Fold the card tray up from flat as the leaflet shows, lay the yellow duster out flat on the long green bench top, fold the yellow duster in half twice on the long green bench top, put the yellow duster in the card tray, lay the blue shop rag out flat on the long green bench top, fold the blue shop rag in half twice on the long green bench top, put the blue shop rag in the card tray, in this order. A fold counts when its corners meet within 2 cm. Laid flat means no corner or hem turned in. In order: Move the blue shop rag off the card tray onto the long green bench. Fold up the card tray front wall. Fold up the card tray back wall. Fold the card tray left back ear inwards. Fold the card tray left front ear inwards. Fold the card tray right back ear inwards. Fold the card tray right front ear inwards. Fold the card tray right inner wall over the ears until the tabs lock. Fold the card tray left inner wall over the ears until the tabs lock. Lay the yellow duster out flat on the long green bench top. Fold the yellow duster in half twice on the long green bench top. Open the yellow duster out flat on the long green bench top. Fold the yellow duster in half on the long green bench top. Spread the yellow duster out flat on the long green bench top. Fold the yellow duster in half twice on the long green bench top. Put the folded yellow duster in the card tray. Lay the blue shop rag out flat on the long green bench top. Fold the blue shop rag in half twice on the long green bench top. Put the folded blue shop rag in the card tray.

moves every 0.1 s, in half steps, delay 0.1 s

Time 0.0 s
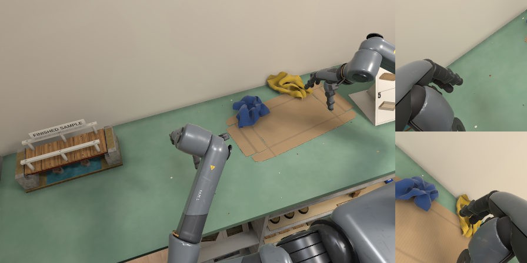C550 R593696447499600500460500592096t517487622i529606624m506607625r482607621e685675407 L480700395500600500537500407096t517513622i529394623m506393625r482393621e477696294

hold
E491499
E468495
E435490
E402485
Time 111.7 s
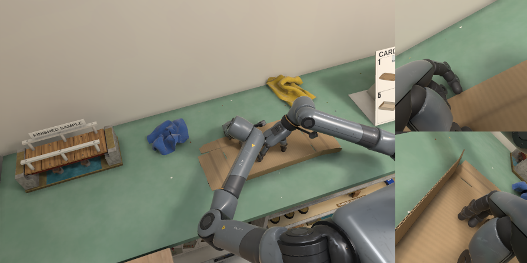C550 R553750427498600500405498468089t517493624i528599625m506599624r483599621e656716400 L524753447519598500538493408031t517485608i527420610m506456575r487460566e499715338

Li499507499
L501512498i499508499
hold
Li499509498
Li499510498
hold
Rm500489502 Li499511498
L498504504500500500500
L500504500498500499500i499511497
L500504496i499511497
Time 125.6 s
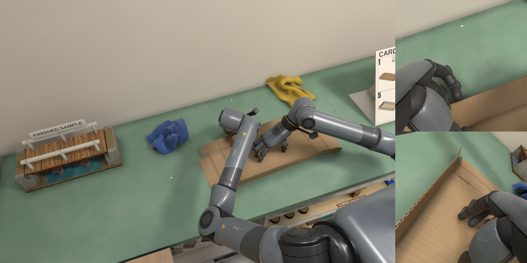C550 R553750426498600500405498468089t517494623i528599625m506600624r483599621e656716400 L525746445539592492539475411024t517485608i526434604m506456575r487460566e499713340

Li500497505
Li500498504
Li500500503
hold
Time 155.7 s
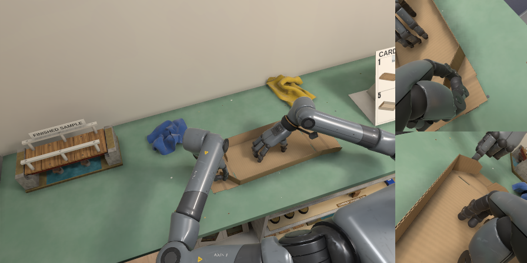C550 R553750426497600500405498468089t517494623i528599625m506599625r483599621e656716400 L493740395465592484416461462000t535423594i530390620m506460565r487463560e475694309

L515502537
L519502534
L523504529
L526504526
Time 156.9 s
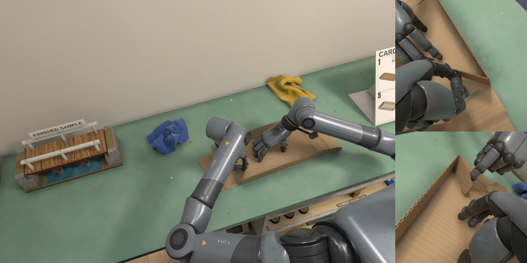C550 R553750426497600500405498468089t517494624i528599625m506599625r483599621e656716400 L511739404465592484416461462000t535423594i530390620m506460565r487463560e480699322

L522508490
L514506493
Rt498509501m500498501 L508506497
L504506502
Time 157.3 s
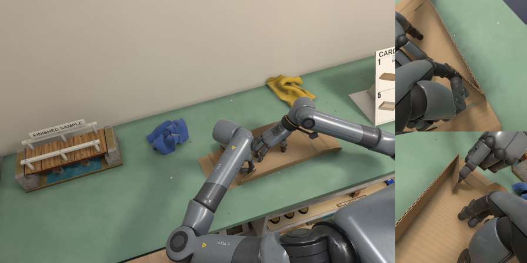C550 R553750426497600500405498468088t517494624i528599625m506599625r483599621e656716400 L516740400465592484416461462000t535423594i530390620m506460565r487463560e480700321

hold
hold
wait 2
L497502507
hold
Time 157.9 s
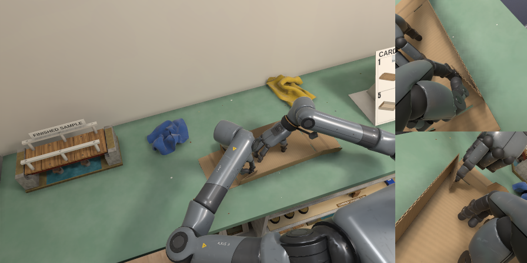C550 R553750426498600500405498468089t517494623i528599625m506599624r483599621e656716400 L516740400465592484416461462000t535423594i530390620m506460565r487463560e480700320

hold
Rt499509502
Rm500498502
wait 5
Rt499509501
hold
hold
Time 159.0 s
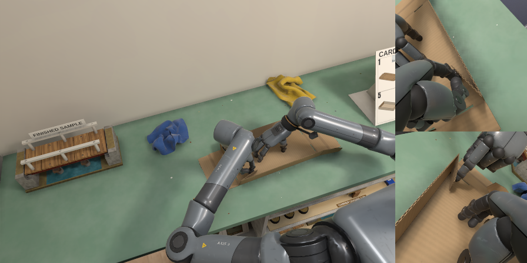C550 R553750426497600500405498468089t517494624i528599625m506599625r483599621e656716400 L516740400465592484416461462000t535423594i530390620m506460565r487463560e480700320

L485502515
Rm500499501 L469500524
L452498528
L443492524
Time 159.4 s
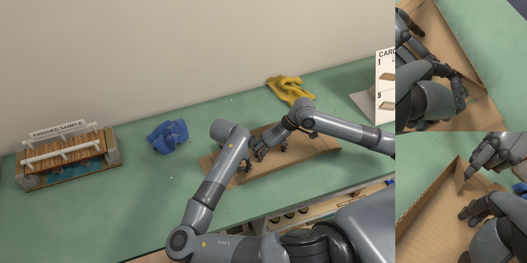C550 R553750426497600500405498468089t517494623i528599625m506599625r483599621e656716400 L512739402465592484416461462000t535423594i530390620m506460565r487463560e480699321

L440480514
L445470503
L457460495
L469454491500498500500
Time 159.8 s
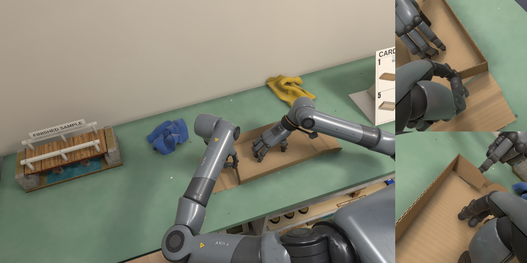C550 R553750426498600500405498467089t517494623i528599625m506599624r483599621e656716400 L501733403465592484416462462000t535423594i530390620m506460565r487463560e478695320

Rt498510502 L488462493503488497500
L505478493505478493500
Rm500498502 L515492495508472492500
L518500499508470492500
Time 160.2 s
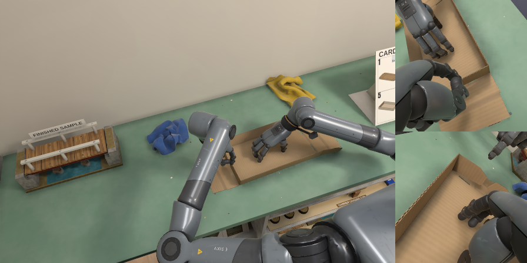C550 R553750426498600500405498468089t517494624i528599625m506599624r483599621e656716400 L500725400470594484420466451000t535423594i530390620m506460565r487463560e476692316

L522504500508470490500
L523504501510470491500
L522504500510468491500
L522504500510468491500
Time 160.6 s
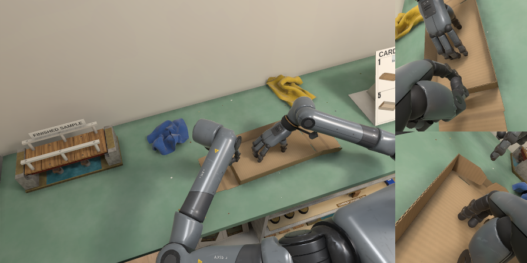C550 R553750426497600500405498468089t517494624i528599625m506599625r483599621e656716400 L505725398479597486431475432000t535423594i530390620m506460565r487463560e475694309

L522504498510470491500
L522502498508470490500
Rm500499502 L520502500508470490500
L520504500509470493500
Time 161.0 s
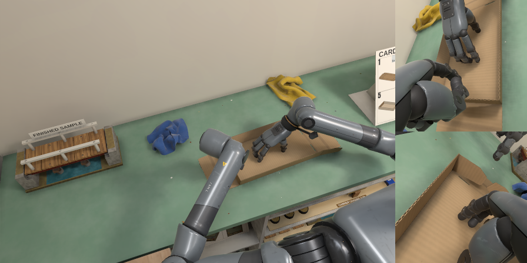C550 R553750426497600500405498468089t517494624i528599625m506599625r483599621e656716400 L511725396488599489448485416000t535423594i530390620m506460565r487463560e476696302

Rt498509501 L522504498509468493500
L522504498510468491500
L520506500510472491500
L517506501508476492500
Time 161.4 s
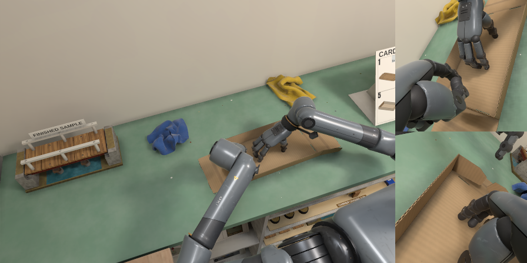C550 R553750426497600500405497468089t517494623i528599625m506599625r483599621e656716400 L517725395496600495469494405000t535423594i530390620m506460565r487463560e478699295

Rm500499501 L514504504504482495500
L508504506503486497500
L502506505
hold
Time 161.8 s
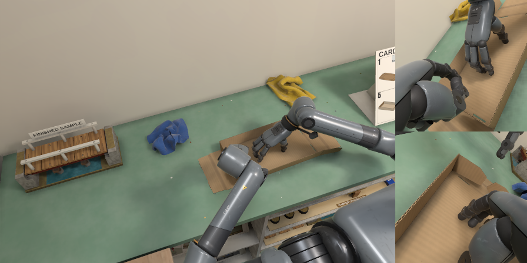C550 R553750426497600500405498468089t517494623i528599625m506600625r483599621e656716400 L520725394500600499481499402000t535423594i530390620m506460565r487463560e479702292

Rt499509502m500498501
hold
hold
Lt500507508i500501501m500501504r500500501
Lt497527524i500502502m500499524r501503514
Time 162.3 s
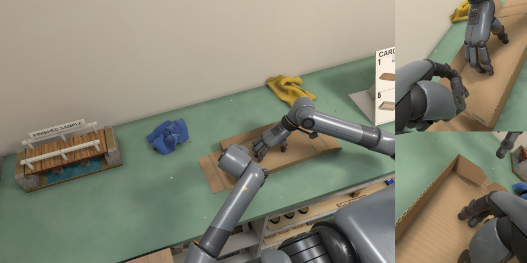C550 R553750426498600500405498468089t517494624i528599625m506599624r483599621e656716400 L520725394499600499481499402000t535423594i530390620m506460565r487463560e479702292

Lt490565532i500503503m500473552r500490545
Lt486575521i500504502m500440553r497453560
Lt485560506m500442535r495435547
Lt489537495m500461510r495440518
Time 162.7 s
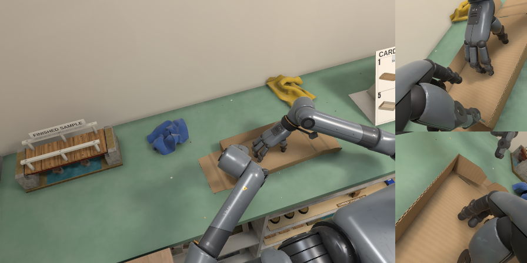C550 R553750426498600500405498468089t517494624i528599625m506599624r483599621e656716400 L520725394499600499481499402044t528476627i529393623m506439615r487455604e479702292

Lm500480500
Lr499486497
hold
R498506506498500499500m500499502
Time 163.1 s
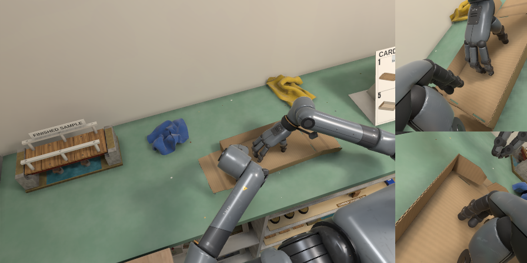C550 R553750426498600500405498468089t517494624i528599625m506599624r483599621e656716400 L520725394499600499481499402096t517512622i529398625m506395625r482396622e479702292

R501510507
R502516505t499505500
R506518500498500499500t499503500m500499500
Rt499501500
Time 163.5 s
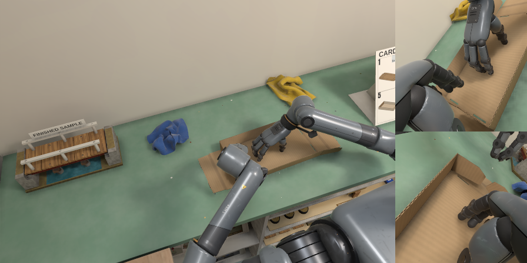C550 R553750427498600500405498468084t517499625i528599625m506599626r483599621e656716401 L520725395500600499481499402096t517513622i529398625m506393625r482393621e479702292

Rt499500500
R503518503t500499500m500498500
R505514504t500498500m500499500 L501502503500498500500t500498501i500501500m500503500r500503500
R510498506498498499500t500498499m500499499 L508502506501494498500t500492502i499506500m500508500r501509500
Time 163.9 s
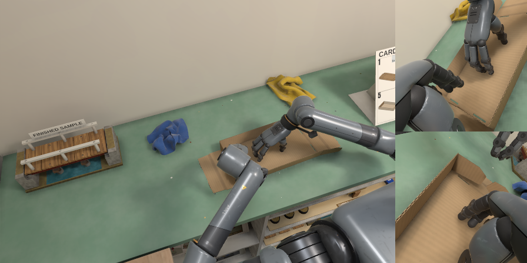C550 R553750427498600500405498468084t516499624i528599625m506599625r483599621e656716401 L520725394500600499481499402096t517513622i529398625m506393625r482393621e479702292

R518476510t500497499 L520502510501490498500t500489502i499510500m500512500r501512500e515532517
R526444515498496499500t501497499 L531502513502484501500t500487501m500512500r501512500e550586536
R537428520500496496500t501497500m500501500 L540500512502480501500i499507499m500512500r501512500e576610547
R549440533501498492500 L544500509502478501500t500494500i499509499m500512500r501512500e566582545
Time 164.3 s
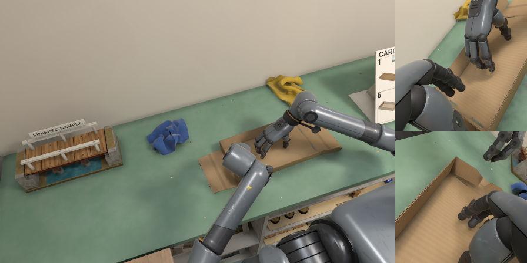C550 R557744429499600499406499466086t516496624i528599625m506598624r483599621e658714402 L523726396500600500488500401081t517504624i528409625m506404625r483405621e484711296

R559460546502502490500 L543500511504478502500i499510500m500512500r501512500
R563474556502502490500 L546506515502478501500t500497498i499511500m500512500r501512500
R564480559502502490500 L549510518502478501500t500492499i500505500m500505500r500505500
R566484560503504488500 L553512520502478501500t500490500i500505500m500505500r500504500
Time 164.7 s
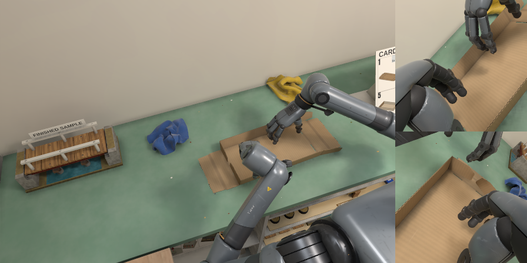C550 R569734438506600500406506466088t517494624i528599625m506599625r483599621e663707406 L533726399500600502505502400061t517496624i527420625m506419625r484420621e494722306

R567484558505504489500 L555514519503478499500t500489500r500502500
R565482557505502489500 L555518519502480501500i499507499m500504499
R564484559503502488500 L553520518502480501500t500499500i500501500m500501500
R563488561503504488500 L548528515502482501500t500499500
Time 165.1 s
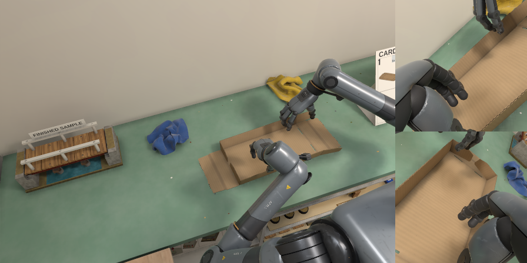C550 R583730451514599503406514469088t517494624i528599625m506599625r483599621e667701408 L544729403499600503521503402044t517485624i526425625m506424625r485424621e500726316

R563492563505504487500 L540538514500486500500t500498500
R559496566507502483500 L527548509500490500500
R554504568505502483500 L514556504
R549508564505502483500 L504556502
